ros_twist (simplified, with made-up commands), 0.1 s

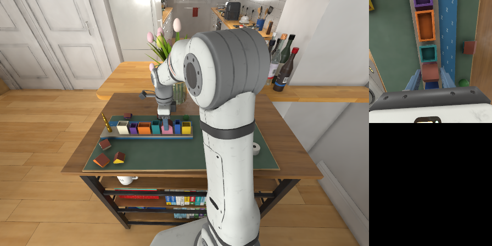R 532 69 79, 0 0 -100, 96 -27 0, 48. Base. Head -15 42. Camera 4 128 553, 72 -19 -67, -26 -97 0

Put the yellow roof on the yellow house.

twist: {linear: {x: 0.001, y: 0.000, z: 0.073}, angular: {x: 0.00, y: 0.00, z: 0.00}}
gripper: {position: 0.048}
cmd_vel: {linear: {x: 0.000, y: 0.000}, angular: {z: 0.00}}
head: {pan: 0.00, tilt: 0.00}
